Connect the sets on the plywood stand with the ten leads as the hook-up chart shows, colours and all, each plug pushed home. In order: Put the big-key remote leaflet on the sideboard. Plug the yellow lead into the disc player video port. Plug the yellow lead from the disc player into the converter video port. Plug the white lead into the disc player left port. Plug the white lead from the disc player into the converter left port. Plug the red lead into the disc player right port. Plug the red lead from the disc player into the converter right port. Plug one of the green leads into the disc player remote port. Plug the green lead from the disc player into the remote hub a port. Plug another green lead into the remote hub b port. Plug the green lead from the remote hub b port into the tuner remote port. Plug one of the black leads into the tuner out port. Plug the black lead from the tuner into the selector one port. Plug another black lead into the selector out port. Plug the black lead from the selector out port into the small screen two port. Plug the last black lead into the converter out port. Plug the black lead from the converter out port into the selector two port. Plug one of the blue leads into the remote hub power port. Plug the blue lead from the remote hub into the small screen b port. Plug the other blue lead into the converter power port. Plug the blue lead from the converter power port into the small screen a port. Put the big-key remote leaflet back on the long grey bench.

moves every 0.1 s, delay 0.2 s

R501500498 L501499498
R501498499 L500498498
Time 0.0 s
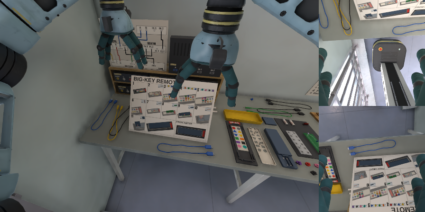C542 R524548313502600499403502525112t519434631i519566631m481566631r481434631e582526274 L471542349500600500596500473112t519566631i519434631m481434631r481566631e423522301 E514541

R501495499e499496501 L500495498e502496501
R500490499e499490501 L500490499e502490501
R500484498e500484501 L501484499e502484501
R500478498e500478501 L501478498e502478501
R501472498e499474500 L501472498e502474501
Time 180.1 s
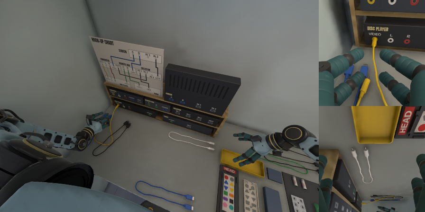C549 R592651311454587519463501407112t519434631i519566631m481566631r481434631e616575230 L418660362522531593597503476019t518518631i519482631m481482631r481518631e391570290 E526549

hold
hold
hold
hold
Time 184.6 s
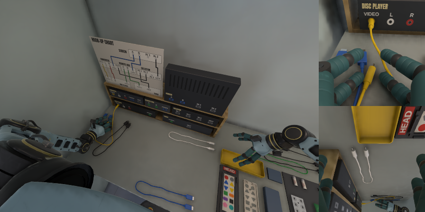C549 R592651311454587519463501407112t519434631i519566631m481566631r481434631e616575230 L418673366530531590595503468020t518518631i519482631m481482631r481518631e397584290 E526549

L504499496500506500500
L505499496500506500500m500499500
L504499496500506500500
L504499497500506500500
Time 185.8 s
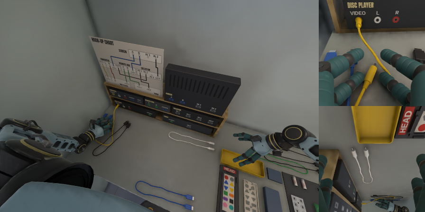C549 R592651311454587519463501407112t519434631i519566631m481566631r481434631e616575230 L421674364541531586590502456020t518518631i519482631m481482631r481518631e398584291 E526549

Lt500498500i500501500m500502500r500499500
L499500501t500497499i500506498m500505498r500495498
L498501502t500493498i500512496m500512496r500488496
Lt500490496i500517493m500517493r500483493
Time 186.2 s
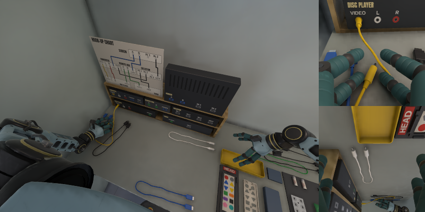C549 R592651311454587519463501407112t519434631i519566631m481566631r481434631e616575230 L420674364541531586590502456017t518517630i519483631m481483631r481517631e398584291 E526549

L500501501t500490497i500516494m500516494r500484494
L500501500t500486494i500521489m500524488r500475487
Lt500482490i500525483m500532479r500467478
Lt500482490i500525483m500533479r500466478
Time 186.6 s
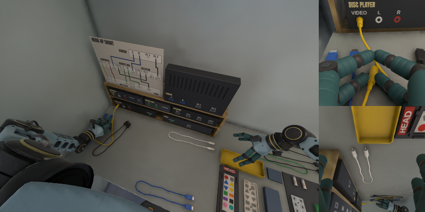C549 R592651311454587519463501407112t519434631i519566631m481566631r481434631e616575231 L420674365541531586590502456000t518509628i519497626m481489629r481511629e398585291 E526549

Li500524483m500533478
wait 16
Lm500533478
hold
hold
hold
hold
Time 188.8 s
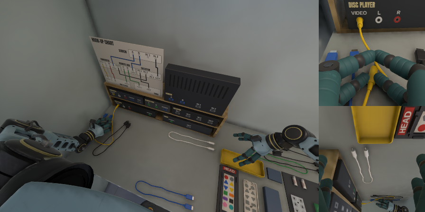C549 R592651311454587519463501407112t519434631i519566631m481566631r481434631e616576231 L420674366541531586590502456000t518508628i519498626m481489629r481510629e399585291 E526549

hold
hold
hold
hold
hold
hold
hold
hold
hold
hold
Lr500467477
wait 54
L498497496501497501500
L496493494501493501500
L495487493501490501500
L495480494500488500500
L497475497500489500500
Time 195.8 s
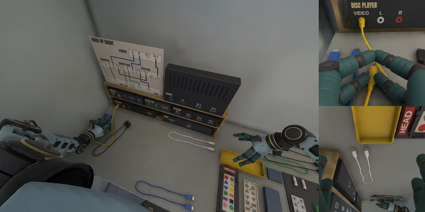C549 R592651311454587519463501407112t519434631i519566631m481566631r481434631e616575230 L419673364536531588592503461000t518508628i519498626m481490629r481510629e397583290 E526549

L499472502500491500500
L500471507500493500500
L500471510501494500500
L501471512501495500500
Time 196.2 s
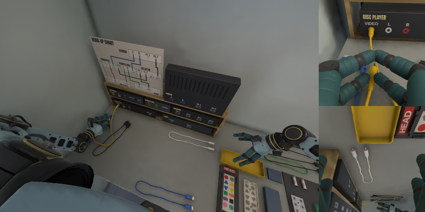C549 R592651311454587519463501407112t519434631i519566631m481566631r481434631e616575231 L418666364527531591596503471000t518508628i519498626m481490629r481510629e393577290 E526549

L501473513501495500500t501482490i500524483m500527482r500472481
L501474515500495500500
L501476516t500503503i500495505m500496504r500503504
L503478518500497500500m500497504
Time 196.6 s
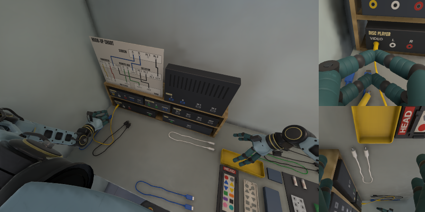C549 R592651311454587519463501407112t519434631i519566631m481566631r481434631e616575230 L418656369520531593597503478000t519508628i519498626m481495627r481505627e391568290 E526549

L504479520t500501503i500497504m500499503r500501503
L506481521t500498501i500501502m500502501r500497501
L506482522500499499500t500496501i500502501m500504501
L506482523t500495500m500503500
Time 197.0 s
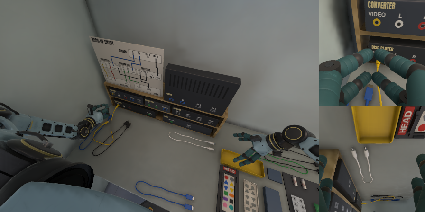C549 R592651311454587519463501407112t519434631i519566631m481566631r481434631e616575230 L419650375518531593598503480000t519510631i519494631m481492631r481507631e390566291 E526549

L505483525500498499500t500496499i500505498m500506498r500494498
L505485526t500486493i500521488m500522488r500478488
L506488526t500477486i500534476m500534476r500466476
L505490523501499500500t500474483i500537470m500538470r500462470
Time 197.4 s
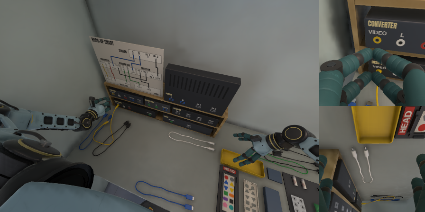C549 R592651311454587519463501407112t519434631i519566631m481566631r481434631e616575230 L420645383517531594598503481000t519507631i519495632m481494632r481506632e391564292 E526549

L505491519t500475484
Lt500476484
L502496505
hold
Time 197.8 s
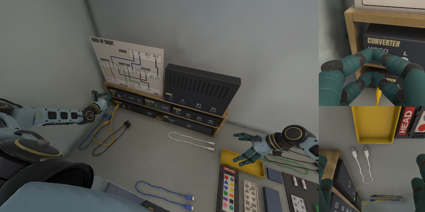C549 R592651310454587519463501407112t519434631i519566631m481566631r481434631e616575230 L422642391516531594598502483000t519505630i519496631m481495631r481504631e392566293 E526549

hold
hold
L498500491500501500500i500536471m500536471
L495503482500503500500t500483490i500528480m500528480r500472480
L491507470500506500500t500497497i500507494m500508494r500492494
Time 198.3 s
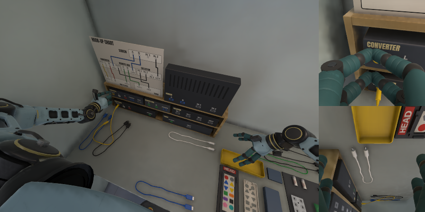C549 R592651311454587519463501407112t519434631i519566631m481566631r481434631e616575230 L422642391516530594598502483000t519505630i519496631m481495631r481504631e392566293 E526549

L487513462499509500500t500505500i500494499m500495499r500505499
L484517459500511500500t500512501i500486500m500487500r500513500
L483520459500511500500t500507501i500491501m500492500r500508500
L484523460500508500500t500508501i500490501m500491501r500510501
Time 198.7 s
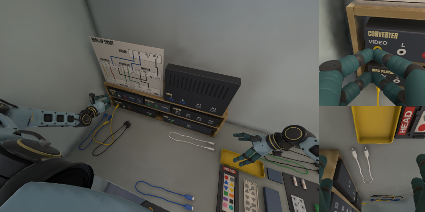C549 R592651310454587519463501407112t519434631i519566631m481566631r481434631e616575230 L420644384520531593597503478000t519507630i519494630m481493630r481506630e390564292 E526549

L485526462t500505500m500494500r500506500
L487532465i500495500
L488536469i500497500m500497500r500503500
L491535474
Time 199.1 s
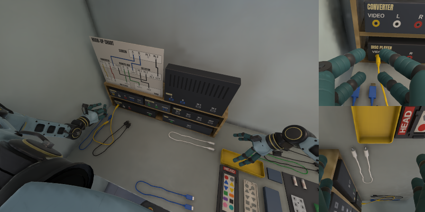C549 R592651311454587519463501407112t519434631i519566631m481566631r481434631e616575230 L414652370529531590595502468020t519519631i519482631m481482631r481518631e390565290 E526549

L493530479
L496519486
hold
L500503496
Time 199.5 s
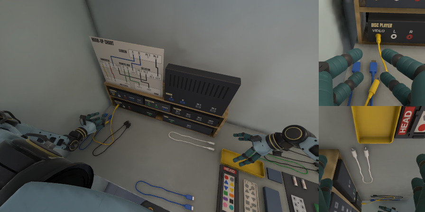C549 R592651311454587519463501407112t519434631i519566631m481566631r481434631e616575230 L411663362530531590595502468023t519520631i519480631m481480631r481520631e391573289 E526549

hold
hold
hold
L500500499
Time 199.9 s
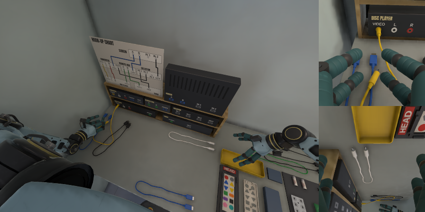C549 R592651311454587519463501407112t519434631i519566631m481566631r481434631e616575231 L411665361530531590595503468023t519520631i519480631m481480631r481520631e391574288 E526549

L501502501
L502503502
L503504503500501500500
L503504503
L502505502
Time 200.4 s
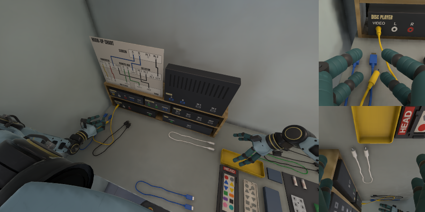C549 R592651311454587519463501407112t519434631i519566631m481566631r481434631e616575231 L411666362530531590595502468023t519520631i519480631m481480631r481520631e392575289 E526549

L502505502
L502506502
L502506502
L503506501
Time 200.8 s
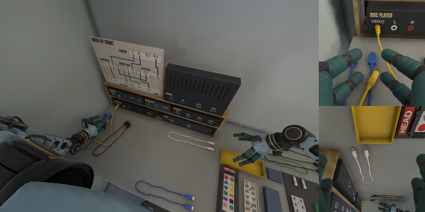C549 R592651311454587519463501407112t519434631i519566631m481566631r481434631e616575230 L412667363531531590594502467023t519520631i519480631m481480631r481520631e393577289 E526549

L503506501500501500500
L502506501
L502506501
L501506501t500499500i500502500m500502500r500498500
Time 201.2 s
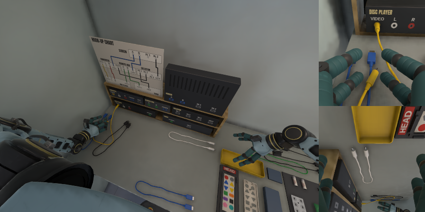C549 R592651311454587519463501407112t519434631i519566631m481566631r481434631e616575230 L413670364531531590594502467023t519520631i519480631m481480631r481520631e394579289 E526549

L500506501i500501500m500501500r500499500
L500507501
L500507500m500499500
L500506500
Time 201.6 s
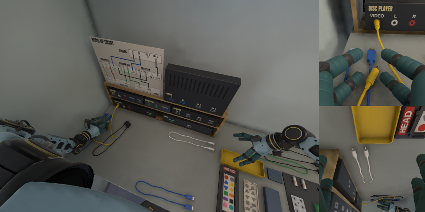C549 R592651311454587519463501407112t519434631i519566631m481566631r481434631e616575230 L413672364532531590594502466022t519519631i519481631m481481631r481519631e395582289 E526549

L500505499t500501500
hold
hold
L500500499
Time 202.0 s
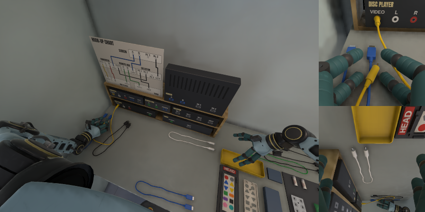C549 R592651311454587519463501407112t519434631i519566631m481566631r481434631e616575230 L413674365532531590594502466022t519519631i519481631m481480631r481519631e397584289 E526549

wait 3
L500500500
L500500501t500498500i500502500m500502500r500498500
L500500502t500496500i500505500m500505500r500495500
Lt500496500
Lt500496500i500505500m500505500r500495500
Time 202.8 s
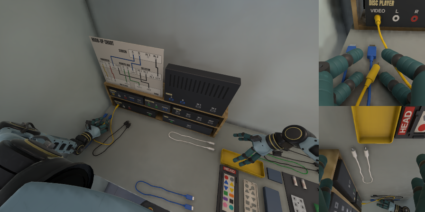C549 R592651311454587519463501407112t519434631i519566631m481566631r481434631e616575230 L413674365531531590594502466022t519519631i519481631m481481631r481519631e397585289 E526549

Lt500496500i500505500m500505500r500495500
Lt500496500i500505500m500505500r500495500
Lt500496500i500505500m500505500r500495500
Lt500496500i500505500m500500499r500500499
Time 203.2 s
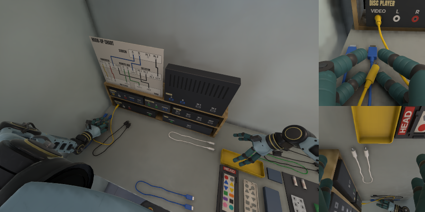C549 R592651311454587519463501407112t519434631i519566631m481566631r481434631e616575231 L413675365531531590594502466011t519514631i519487631m481486631r481513631e397585289 E526549

Lt500496500i500505500m500500499r500501499
Lt500496500i500505500
Lt500496500
Lt500499500i500501500m500501500r500499500
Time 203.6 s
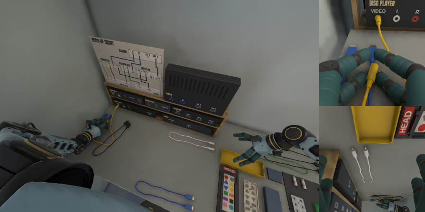C549 R592651311454587519463501407112t519434631i519566631m481566631r481434631e616575231 L413675365531531590594502466000t519509631i519493631m481486631r481512631e397585289 E526549

Lt500497498i500506497m500506498r500494498
Lt500494496i500512493m500512495r500488495
Lt500491495i500516491m500516493r500485493
hold
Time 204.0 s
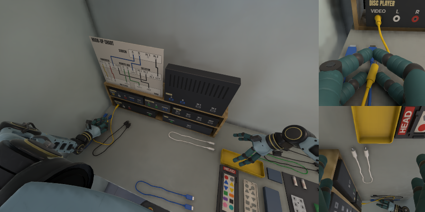C549 R592651311454587519463501407112t519434631i519566631m481566631r481434631e616575231 L413675365531531590594502466000t519508631i519494631m481487631r481512631e397585289 E526549

Lr500486494
hold
hold
Li500513493m500513494r500487494
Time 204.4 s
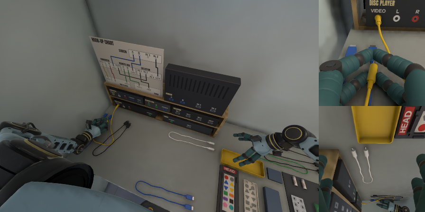C549 R592651311454587519463501407112t519434631i519566631m481566631r481434631e616575230 L413675365531531590594502466000t519507630i519496630m481489630r481510630e397585289 E526549

Lt500497498i500506496m500508497r500492497
Lt500505501i500495500m500500499r500501500
Lt500509501i500489501m500495501r500505501
Li500489501m500495501r500506501
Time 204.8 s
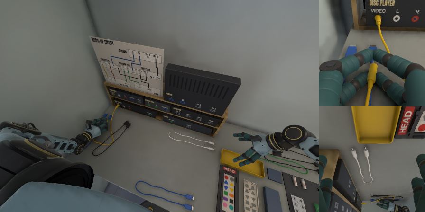C549 R592651311454587519463501407112t519434631i519566631m481566631r481434631e616575230 L413675365531531590594502466000t519507630i519496630m481489630r481510630e397585289 E526549

Lm500495501r500505501
Lr500505501
Lm500497501
L500499499
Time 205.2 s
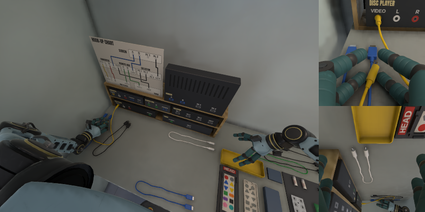C549 R592651311454587519463501407112t519434631i519566631m481566631r481434631e616575231 L413675365531531590594502466014t519515631i519485631m481485631r481515631e397585289 E526549

L501498498
L501497498r500501500
Lm500500501r500499500
Lm500501500
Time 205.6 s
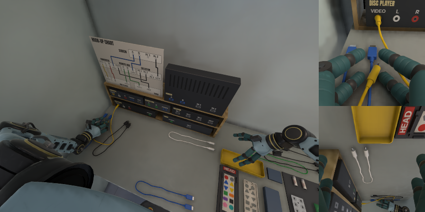C549 R592651311454587519463501407112t519434631i519566631m481566631r481434631e616575231 L413674365531531590594502466016t519516631i519484631m481483631r481518631e397585289 E526549

hold
Lr500499500
Lm500501499
hold
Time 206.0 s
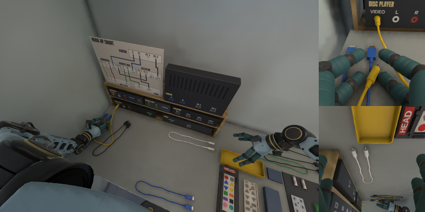C549 R592651311454587519463501407112t519434631i519566631m481566631r481434631e616575230 L413674365531531590594502466016t519516631i519484631m481483632r481517631e397584289 E526549

hold
L500498498
L499497498t500496500i500505500m500505500r500494500
hold
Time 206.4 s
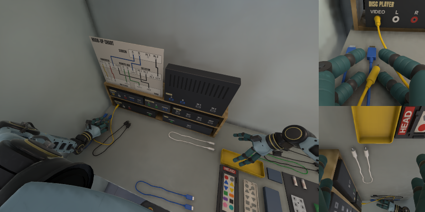C549 R592651311454587519463501407112t519434631i519566631m481566631r481434631e616575230 L413674365531531590594502466016t519516631i519484631m481484631r481517631e397584289 E526549

Lt500496500r500494500
Lt500496500i500505500m500499500r500499499
Lt500496500i500505500m500499500r500500499
Lt500496500i500505500
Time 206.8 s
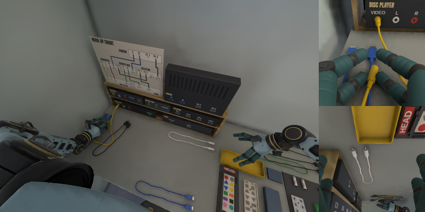C549 R592651311454587519463501407112t519434631i519566631m481566631r481434631e616575230 L413673365531531590594502466008t519512631i519488631m481487631r481513632e397584289 E526549

Lt500495500i500505500
Lt500495500i500504500
Lt500498499i500504498m500506498r500495498
Lt500495497i500509495m500512496r500489496
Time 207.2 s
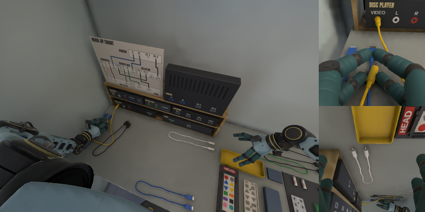C549 R592651311454587519463501407112t519434631i519566631m481566631r481434631e616575230 L413673365531531590594502466000t519507631i519493631m481485631r481513631e397584289 E526549

Lt500492495i500515491m500517493r500484493
hold
hold
Li500513493
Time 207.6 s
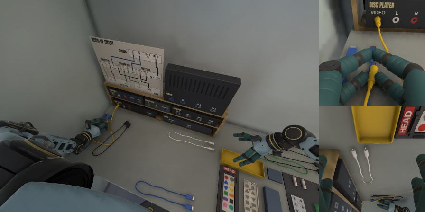C549 R592651311454587519463501407112t519434631i519566631m481566631r481434631e616575230 L413673365531531590594502466000t519506630i519495630m481488631r481511630e397584289 E526549

L500498499t500492496
L500495499
L500492499500499500500
L500488500500498500500
L500486500500497500500
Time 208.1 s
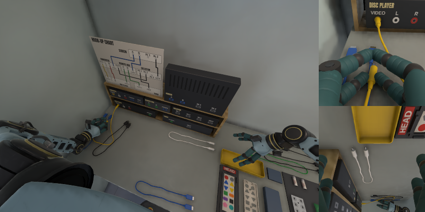C549 R592651311454587519463501407112t519434631i519566631m481566631r481434631e616575230 L413673365531531590594502466000t519506630i519495630m481489631r481511630e396583289 E526549

L500485501
L501486501501498500500
L502487501501498500500
L501490500
